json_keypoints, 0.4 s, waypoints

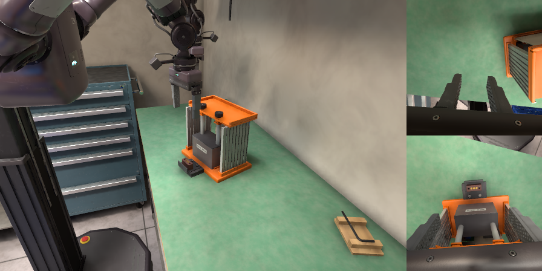R 440 -79 1051, 0 0 -100, -43 90 0, 102. L 502 193 1077, 0 0 -100, 17 -98 0, 37. Base. Camera 373 -787 1329, 15 87 -46, 99 -17 0
{"right": {"points": [440.4, -78.4, 1171.3, 466.2, -133.8, 1051.4, 413.6, -24.0, 1051.2]}, "left": {"points": [502.5, 192.8, 1197.3, 507.3, 164.7, 1077.3, 497.4, 220.9, 1077.3]}, "base": [0.0, 0.0, 0.000]}

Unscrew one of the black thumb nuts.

{"right": {"points": [440.3, -77.7, 1017.2, 465.8, -132.1, 897.3, 414.3, -23.7, 897.2]}, "left": {"points": [502.6, 192.8, 1197.2, 507.3, 164.8, 1077.2, 497.5, 220.9, 1077.3]}}
